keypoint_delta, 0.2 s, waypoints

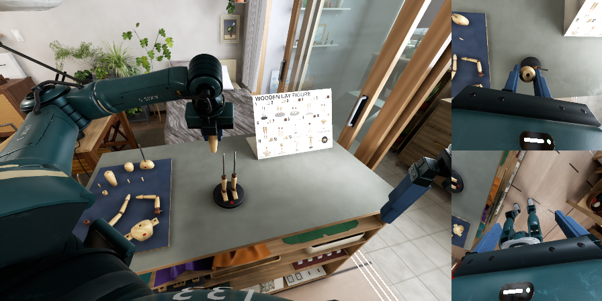R 268 207 99, 0 100 0, 85 0 -52, 110. L -37 283 423, 0 90 43, 100 0 0, 28. Base. Head 31 38. Camera 570, 0 62 78, 100 0 0

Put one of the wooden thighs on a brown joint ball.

R500500500 L541501490492500500504499501 B500500500 E498500
